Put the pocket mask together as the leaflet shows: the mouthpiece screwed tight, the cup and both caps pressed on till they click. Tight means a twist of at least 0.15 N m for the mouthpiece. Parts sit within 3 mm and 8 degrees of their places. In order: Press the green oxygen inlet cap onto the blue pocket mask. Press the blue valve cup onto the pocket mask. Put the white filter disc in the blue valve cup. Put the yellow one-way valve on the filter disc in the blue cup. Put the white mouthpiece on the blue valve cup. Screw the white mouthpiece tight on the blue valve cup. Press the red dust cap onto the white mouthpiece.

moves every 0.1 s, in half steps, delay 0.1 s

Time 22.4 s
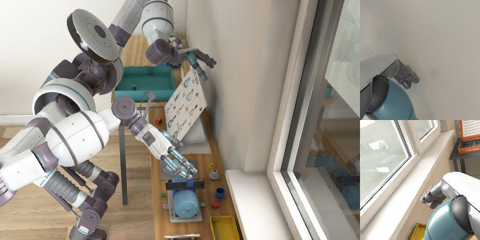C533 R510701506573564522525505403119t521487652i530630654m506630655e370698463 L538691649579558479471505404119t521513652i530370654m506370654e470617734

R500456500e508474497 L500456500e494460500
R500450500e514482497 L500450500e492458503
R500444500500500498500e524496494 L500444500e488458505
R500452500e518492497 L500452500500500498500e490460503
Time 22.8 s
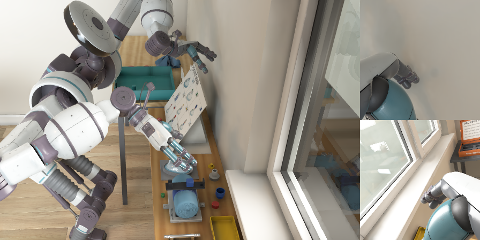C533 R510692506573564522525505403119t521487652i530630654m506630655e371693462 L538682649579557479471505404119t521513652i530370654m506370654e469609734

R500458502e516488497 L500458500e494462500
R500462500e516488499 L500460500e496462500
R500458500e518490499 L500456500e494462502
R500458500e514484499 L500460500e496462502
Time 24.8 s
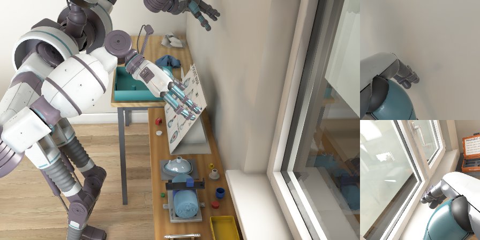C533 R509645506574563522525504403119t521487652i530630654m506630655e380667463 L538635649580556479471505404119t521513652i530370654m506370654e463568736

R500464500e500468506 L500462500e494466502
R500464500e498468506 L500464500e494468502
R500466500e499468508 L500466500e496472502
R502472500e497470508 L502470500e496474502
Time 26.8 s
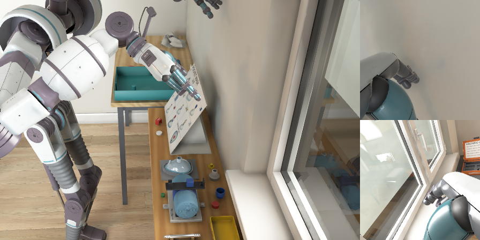C533 R510634506573564522525505403086t521486652i522629653m508555599e379654466 L539623649579557479471505404119t521513652i530370654m506370654e462556735

hold
hold
hold
hold
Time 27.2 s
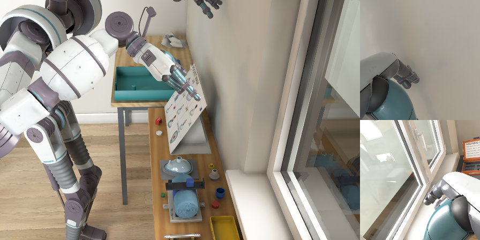C533 R510634506573564522525505403085t521486652i522629653m508554593e379654466 L539623649579557479471505404119t521513652i530370654m506370654e462556735

R500500504
R501506508502498502500
R503514512504494504500
R505520516506492504500 L500500500
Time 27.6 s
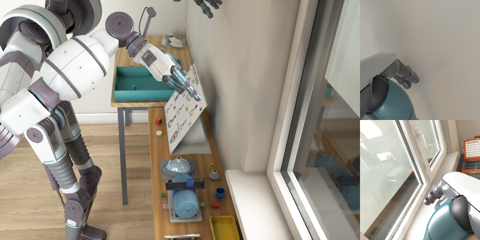C533 R510635507572565524526506404085t521486652i522629653m508554593e380655466 L539623649579557479471505404119t521513652i530370654m506370654e462556735

R506524522510490505500
R506528528512488505500
R507534534515486507500
R505538540517486509500e498504500
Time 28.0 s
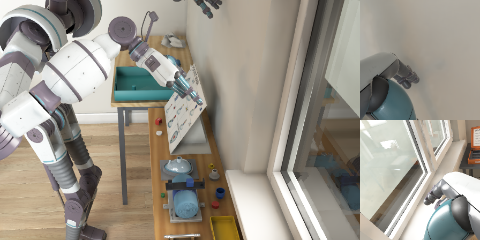C533 R511640513568565534533514407085t521486652i522629653m508554593e380656466 L539623649579557479471505404119t521513652i530370654m506370654e462556735

R505542544519484509500
R504542548523482508500
R502546552525480510500
R498544556529480510500e496508502
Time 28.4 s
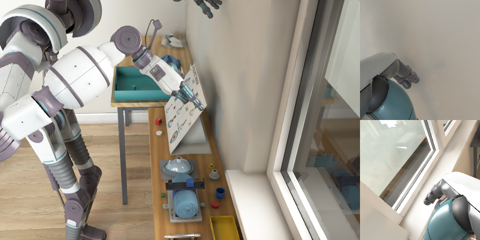C533 R512649523559563551542530414085t521486652i522629653m508554593e379658467 L539624649579557479471505404119t521513652i530370654m506370654e462556735

R497544562531480510500e494508500
R495540565535480511500e494510500
R491538567539482511500e494514502
R489532567541482511500e492514503
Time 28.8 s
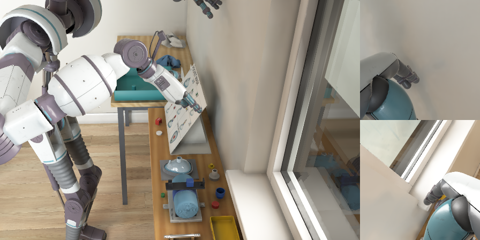C533 R511658537545553572550552431085t521486652i522629653m508554593e379660467 L539623649579557479471505404119t521513652i530370654m506370654e462556735

R487530567545484511500e492516503
R489522563547486511500e492516503
R488516559549488512500e492516503
R490506555553490512500e492514503
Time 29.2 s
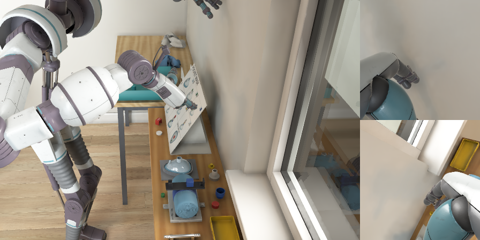C533 R508662552534529590551574457085t521486652i522629653m508554593e377664468 L539623649579557479471505404119t521513652i530370654m506370654e462556735

R490500551555494512500e490516503
R493492543555496512500e488516503
R496482532557500512500e488512503
R500476522557504514500e486510503
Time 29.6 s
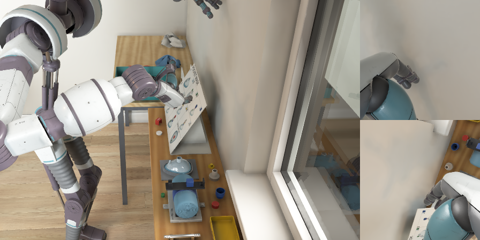C533 R506660563529495596545589491085t521486652i522629653m508554593e376667468 L539623649579557479471505404119t521513652i530370654m506370654e462556735

R501476512555506514500e484510501
R506468504555508514500e484506501
R510472495555510516500e486508501
R513470487553514516500e484506501
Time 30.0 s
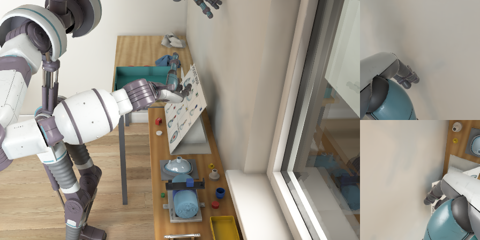C533 R507653564536461585536590526085t521486652i522629653m508554593e373669469 L539623649579557479471505404119t521513652i530370654m506370654e462556735

R516474479551516518500e484504501
R520478470550518520500e482502499
R523488462548520523500e484502499
R527502458546522525500e484502499
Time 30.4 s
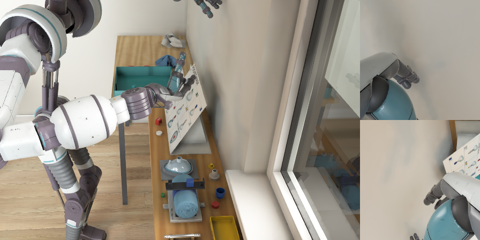C533 R512647558552440561529579553085t521486652i522629653m508554593e370669469 L539623649579557479471505404119t521513652i530370654m506370654e462555735

R529510452546524527500e484500501
R530522448544524531500e484500501
R528540446541526533500e486500501
R524550448537526535500e486500499
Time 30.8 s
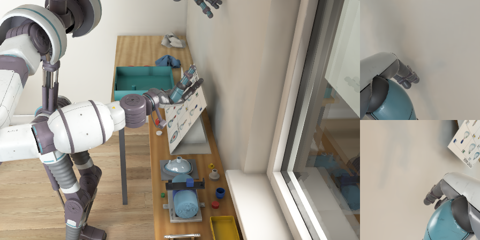C533 R519650546572438530525564573085t521486652i522629653m508554593e367669469 L539623649579557479471505404119t521513652i530370654m506370654e462555735

R520560450535524540500e486498499
R517570453535524542500e486496499
R509576457533524542500
R501588462529522544500
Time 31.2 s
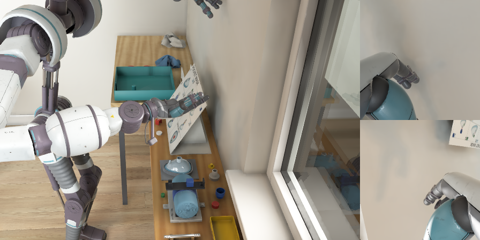C533 R524664534590457501523550583085t521486652i522629653m508554593e364669468 L539623649579557479471505404119t521513652i530370654m506370654e462556735

R494594468527518544500e488496499
R488594475527516544500
R479602482526516548500e488496499
R471596488524514548500e488494499
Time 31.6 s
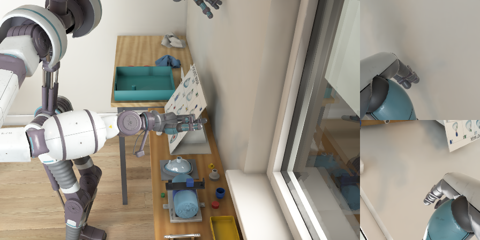C533 R523686527598489483520539590085t521486652i522629653m508554593e361668469 L539624649579557479471505404119t521513652i530370654m506370654e462556735

R464594497522512547500e490494499
R458592503521510545500e492494499
R452588508521506545500e492492499
R449580512521504545500e492492499
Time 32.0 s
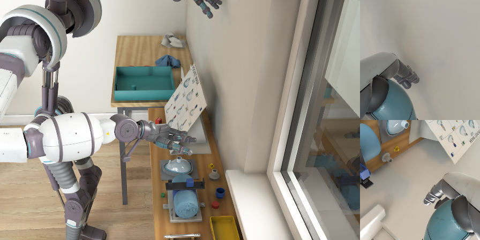C533 R514707527594524476516530594085t521486652i522629653m508554593e359667469 L538623649579557479471505404119t521513652i530370654m506370654e462556735

R447572516519504543500e496496500
R443566520517502539500e494498500
R443558522517500537500e496496500
R444550524517500535500e496496500
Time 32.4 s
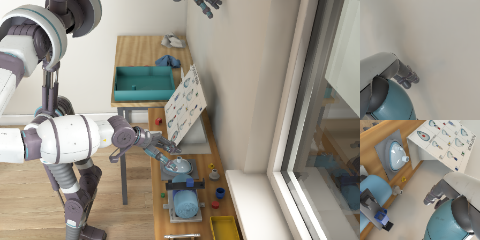C533 R502724530582553480510520597085t521486652i522629653m508554593e357666468 L539623649579557479471505404119t521513652i530370654m506370654e462556735

R444544526516498533500e496498500
R446538526516498531500e496500500
R450532526514498529500
R454524524514498525500
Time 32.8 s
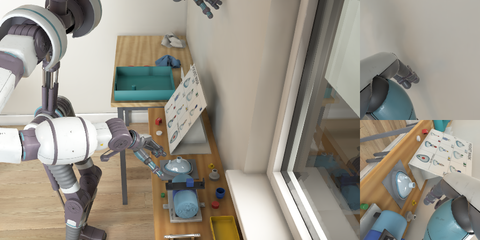C533 R489734536568573488506510599085t521486652i522629653m508554593e356665468 L539624649579557479471505404119t521513652i530370654m506370654e462556735

R458520523512496523500
R461516521512496521500
R465512519511496519500
R471510514509498515500
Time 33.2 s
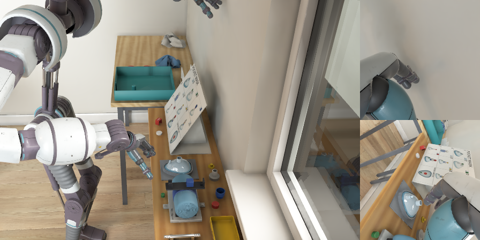C533 R480738542555583497503502600085t521486652i522629653m508554593e355664468 L539623649579557479471505404119t521513652i530370654m506370654e462556735

R475508514507498512500
R479506512505498510500
R484504507505498508500
R492502505
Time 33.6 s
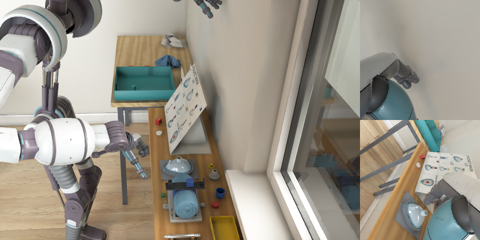C533 R475740545549587501501498600085t521486652i522629653m508554593e355663468 L539623649579557479471505404119t521513652i530370654m506370654e462556735

R496502502502500504500
R498500500500500502500
R500500500
hold
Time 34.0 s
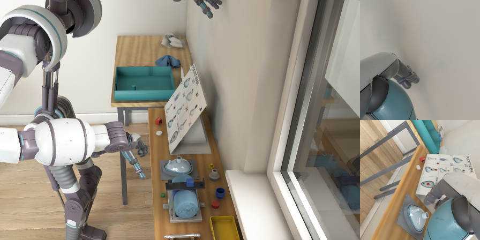C533 R474740545547588503501497600085t521486652i522629653m508554593e355664468 L539623649579557479471505404119t521513652i530370654m506370654e462556735

hold
hold
hold
R506508500t500502501i500491502
R510518501t500505501i500487502
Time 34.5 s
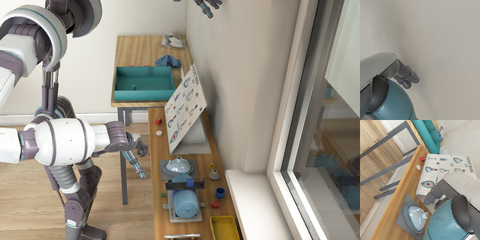C533 R474740545547588502501497600085t521486652i522629653m508554593e355664468 L539623649579557479471505404119t521513652i530370654m506370654e462556735

R514526501t500508501i500486501
R518530501t500511501i500489500
R522536500t500512501i500490500
R524542502t500507499i500490500
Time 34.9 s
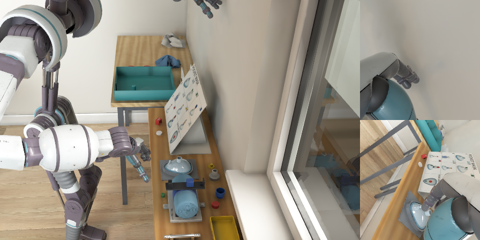C533 R477746545547588503501497600065t522497655i522611654m508554593e356672470 L539623649579557479471505404119t521513652i530370654m506370654e462556735

R524548502t500505498i500489500
R528550502t500506499i500489500
R528552504t500508500i500489500
R528552504t499510500i500490500
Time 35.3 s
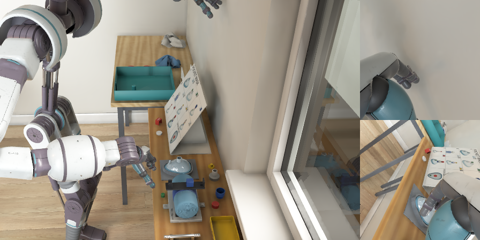C533 R483756546547588503501496600049t522506653i522597654m508554593e360684474 L539623649579557479471505404119t521513652i530370654m506370654e462556735

R526546502t500511500i501490500
R522542502t500511500i501491500
R518536501t500511500i500496500
R514530501t500511500i500497500
